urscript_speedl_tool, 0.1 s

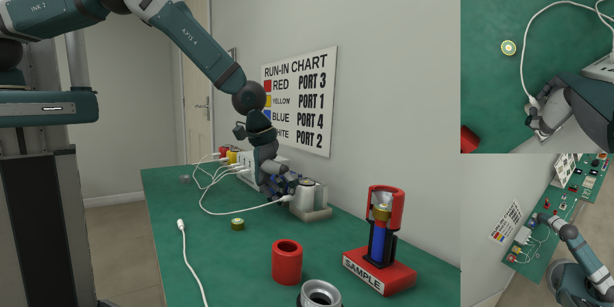R 131 212 519, 63 60 -49, -26 76 59, 10, tips 18 28 108, 18 62 107, 7 44 64. Base. Camera 1060, 0 21 98, 100 1 0

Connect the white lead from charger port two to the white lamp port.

speedl(in_tool([0.000, 0.000, 0.000, 0.00, 0.00, 0.00]), a=5)
rq_move(215)
set_thumb([0.000, 0.010, -0.018])
set_index([0.000, 0.000, 0.000])
set_middle([0.000, 0.005, 0.022])
set_base([0.000, 0.000, 0.00])
